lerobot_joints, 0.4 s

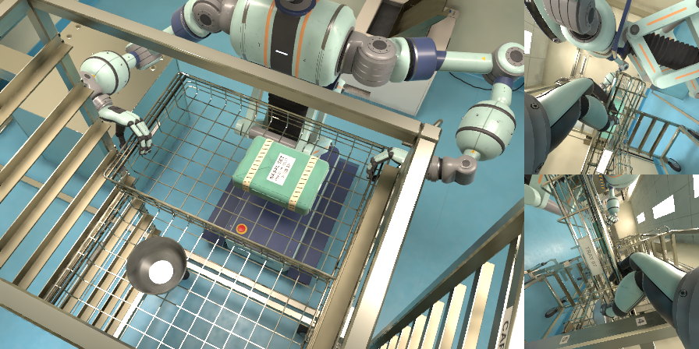R joints 6 47 13 112 -68 82 89, 450 -284 964, 51 46 -73, -27 89 37, 50, tips 15 15 124, 21 79 125, 4 79 125, -12 80 122. L joints 95 121 -110 127 -25 69 47, 259 334 974, 48 -55 -68, 32 83 -45, 1, tips 16 -40 124, 21 -58 124, 3 -54 125, -13 -57 121. Torso joints 372. Camera 938 327 2044, -45 -21 -87, -42 91 0
{"right_j1.pos": 6.5, "right_j2.pos": 46.8, "right_j3.pos": 13.3, "right_j4.pos": 112.4, "right_j5.pos": -68.3, "right_j6.pos": 81.6, "right_j7.pos": 89.2, "right_grip.pos": 52, "right_thumb_x.pos": 14.6, "right_thumb_y.pos": 14.6, "right_thumb_z.pos": 124.1, "right_index_x.pos": 20.7, "right_index_y.pos": 79.4, "right_index_z.pos": 125.5, "right_middle_x.pos": 3.9, "right_middle_y.pos": 79.4, "right_middle_z.pos": 125.0, "right_ring_x.pos": -12.4, "right_ring_y.pos": 79.8, "right_ring_z.pos": 121.7, "left_j1.pos": 95.1, "left_j2.pos": 121.4, "left_j3.pos": -109.9, "left_j4.pos": 127.1, "left_j5.pos": -24.8, "left_j6.pos": 69.3, "left_j7.pos": 46.6, "left_grip.pos": 1, "left_thumb_x.pos": 16.4, "left_thumb_y.pos": -40.2, "left_thumb_z.pos": 123.5, "left_index_x.pos": 21.3, "left_index_y.pos": -58.2, "left_index_z.pos": 123.9, "left_middle_x.pos": 2.8, "left_middle_y.pos": -54.3, "left_middle_z.pos": 125.0, "left_ring_x.pos": -12.7, "left_ring_y.pos": -56.8, "left_ring_z.pos": 121.2, "t1.pos": 372.1}

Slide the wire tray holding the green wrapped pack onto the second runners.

{"right_j1.pos": 7.4, "right_j2.pos": 46.7, "right_j3.pos": 12.5, "right_j4.pos": 111.5, "right_j5.pos": -68.6, "right_j6.pos": 81.3, "right_j7.pos": 88.8, "right_grip.pos": 52, "right_thumb_x.pos": 14.8, "right_thumb_y.pos": 15.3, "right_thumb_z.pos": 124.0, "right_index_x.pos": 20.7, "right_index_y.pos": 79.6, "right_index_z.pos": 125.5, "right_middle_x.pos": 3.9, "right_middle_y.pos": 79.1, "right_middle_z.pos": 124.8, "right_ring_x.pos": -12.6, "right_ring_y.pos": 79.5, "right_ring_z.pos": 121.6, "left_j1.pos": 95.5, "left_j2.pos": 121.3, "left_j3.pos": -110.3, "left_j4.pos": 126.6, "left_j5.pos": -23.6, "left_j6.pos": 70.2, "left_j7.pos": 46.0, "left_grip.pos": 0, "left_thumb_x.pos": 21.2, "left_thumb_y.pos": -79.3, "left_thumb_z.pos": 99.5, "left_index_x.pos": 20.8, "left_index_y.pos": -45.2, "left_index_z.pos": 119.9, "left_middle_x.pos": 5.4, "left_middle_y.pos": -41.3, "left_middle_z.pos": 117.0, "left_ring_x.pos": -10.9, "left_ring_y.pos": -47.1, "left_ring_z.pos": 116.4, "t1.pos": 372.3}
